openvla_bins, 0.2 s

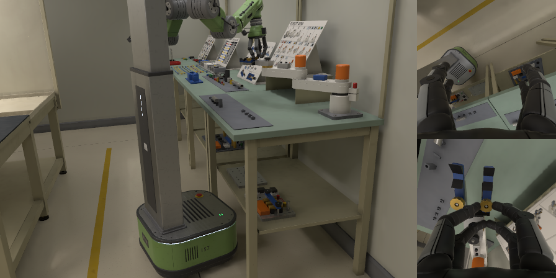R 254 -420 1865, 11 96 25, 66 -26 71, 18, tips 18 -17 146, 18 17 146, -18 6 143, -18 -6 142. L -382 -462 2172, 5 95 30, 27 -30 91, 126, tips 18 74 147, 18 -74 147, -18 -74 147, -18 74 147. Base. Camera 1196, -4 -95 -30

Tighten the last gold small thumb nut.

124 129 125 131 196 150 5 128 127 129 128 130 130 128 129 129 128 127 129 128 128 128 128 128 128 255 128 128 128 128 128 128 128 128 128 128 128 128 128 128 128
